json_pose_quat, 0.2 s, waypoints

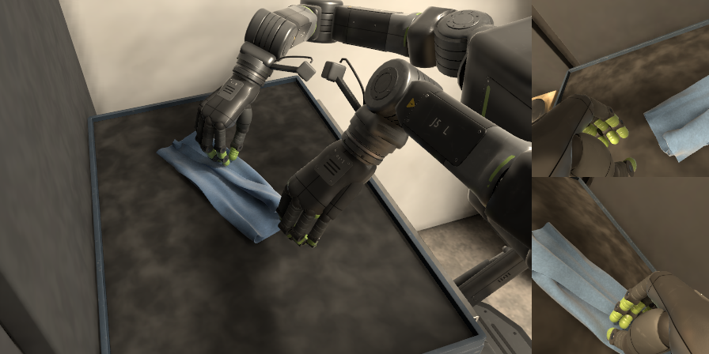R 507 -202 21, 15 8 -99, 87 47 17, 6, tips 15 35 125, 21 56 125, 4 56 125, -13 57 121, -27 59 109. L 444 17 58, 7 -20 -98, -95 -32 0, 26, tips 15 -26 124, 21 -67 125, 4 -68 125, -13 -68 121, -28 -70 109. Camera 618 463 567, -19 -72 -67, -95 30 -4
{"right": {"position": [0.507, -0.202, 0.021], "rotation": [0.042, 0.511, 0.856, 0.073], "gripper": 0.006, "thumb": [0.015, 0.035, 0.125], "index": [0.021, 0.056, 0.125], "middle": [0.004, 0.056, 0.125], "ring": [-0.013, 0.057, 0.121], "little": [-0.027, 0.059, 0.109]}, "left": {"position": [0.444, 0.017, 0.058], "rotation": [0.061, 0.808, -0.580, 0.084], "gripper": 0.026, "thumb": [0.015, -0.026, 0.124], "index": [0.021, -0.067, 0.125], "middle": [0.004, -0.068, 0.125], "ring": [-0.013, -0.068, 0.121], "little": [-0.028, -0.070, 0.109]}}

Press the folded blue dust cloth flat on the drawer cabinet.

{"right": {"position": [0.507, -0.202, 0.014], "rotation": [0.043, 0.511, 0.856, 0.073], "index": [0.021, 0.056, 0.126]}, "left": {"index": [0.022, -0.066, 0.126], "ring": [-0.012, -0.068, 0.122], "little": [-0.027, -0.070, 0.109]}}
